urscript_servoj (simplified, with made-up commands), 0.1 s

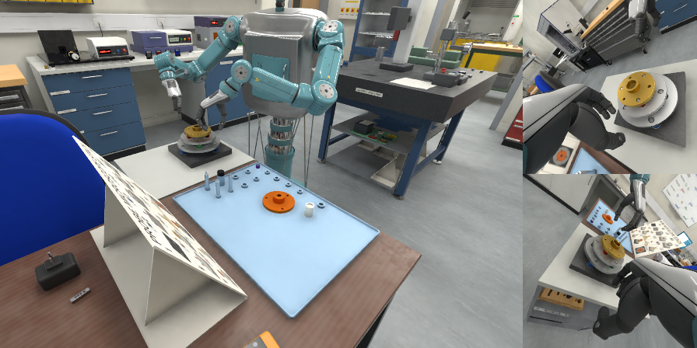R joints 26 43 -11 110 70 -82 -32, 461 -260 114, 0 1 -100, 53 85 0, 30, tips 16 16 107, 16 78 108, 6 44 74. L joints 60 21 -53 96 50 -74 4, 537 28 146, 2 1 -100, -62 78 0, 38, tips 15 -21 124, 24 -74 125, 6 -74 125. Torso joints 267. Base. Camera 1172 682 514, -70 -48 -53, -58 81 3
right: servoj([0.4489, 0.7486, -0.1881, 1.9200, 1.2159, -1.4249, -0.5634])
right: rq_move(177)
right: set_thumb([0.016, 0.016, 0.107])
right: set_index([0.016, 0.078, 0.108])
right: set_middle([0.006, 0.044, 0.074])
left: servoj([1.0542, 0.3636, -0.9172, 1.6794, 0.8763, -1.2912, 0.0713])
left: rq_move(153)
left: set_thumb([0.015, -0.021, 0.124])
left: set_index([0.024, -0.074, 0.125])
left: set_middle([0.006, -0.074, 0.125])
set_torso([0.267])
set_base([0.000, 0.000, 0.0000])

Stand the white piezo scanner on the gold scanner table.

right: servoj([0.4495, 0.7486, -0.1887, 1.9205, 1.2151, -1.4254, -0.5626])
right: rq_move(176)
left: servoj([1.0226, 0.4405, -0.8760, 1.7305, 0.8557, -1.3028, 0.1398])
left: rq_move(140)
left: set_thumb([0.015, -0.018, 0.124])
left: set_index([0.024, -0.076, 0.126])
left: set_middle([0.006, -0.076, 0.125])
